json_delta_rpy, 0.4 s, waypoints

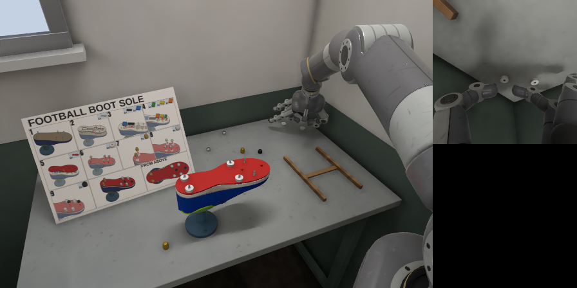R 499 -716 38, 13 -34 -93, 97 25 4, 26, tips 0 -26 158, 30 122 159, 0 24 160, -30 123 158. Base. Camera 190 271 656, 48 -65 -59, -81 -59 -2

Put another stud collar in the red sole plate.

{"arm": {"position": {"x": -2.6, "y": 1.1, "z": -3.3}, "rotation": {"roll": -2.7, "pitch": -1.1, "yaw": 3.0}, "thumb": {"thumb_x": 0.0, "thumb_y": 0.1, "thumb_z": -0.2}, "index": {"index_x": 0.0, "index_y": 3.2, "index_z": -3.1}, "middle": {"middle_x": 0.0, "middle_y": 0.1, "middle_z": -0.1}, "ring": {"ring_x": 0.0, "ring_y": 1.5, "ring_z": -1.0}}, "base": {"forward": -0.2, "left": 0.0, "turn_left": 0.0}}
